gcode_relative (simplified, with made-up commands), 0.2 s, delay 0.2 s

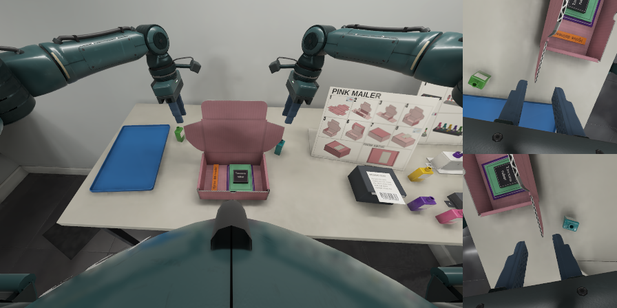R 565 -179 240, -9 14 -99, 100 -3 -10, 34. L 568 161 240, -10 -13 -99, -100 0 10, 34. Base. Head 0 50. Camera 107 0 598, 64 0 -77, 0 -100 0

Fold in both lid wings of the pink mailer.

T1 G91 G1 X0.0 Y0.0 Z0.0 A0.1 B-0.2 C0.1 S34.1
T2 G91 G1 X-0.4 Y-0.2 Z0.5
